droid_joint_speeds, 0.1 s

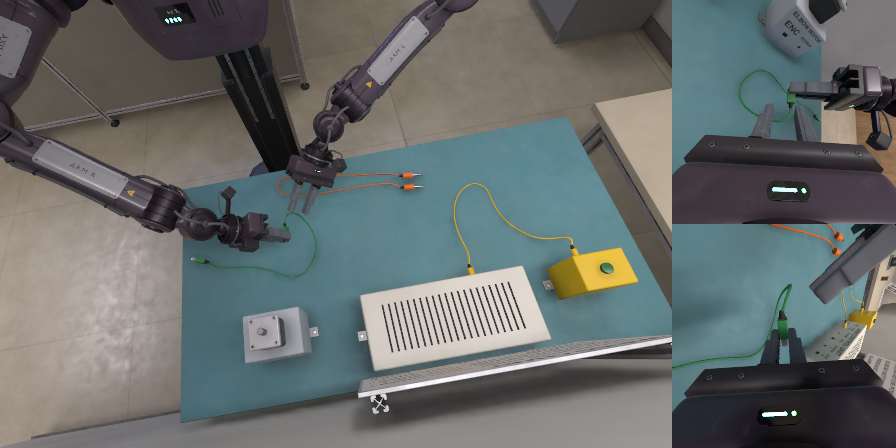R joints 84 23 -127 86 -10 15 -21, 481 56 110, 1 70 -71, 2 71 70, 12. L joints 61 65 -118 122 18 -24 114, 424 107 136, 63 -52 -58, -1 -75 66, 30. Torso joints 839. Base. Camera 789 204 873, -38 -2 -92, 16 98 -9

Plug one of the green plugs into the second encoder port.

[0.00, 0.01, 0.00, 0.02, 0.00, -0.02, 0.00, 1.00, -0.11, -0.34, 0.11, -0.27, 0.03, -0.04, 0.18, 0.73, 0.000, 0.000, 0.000, 0.00]
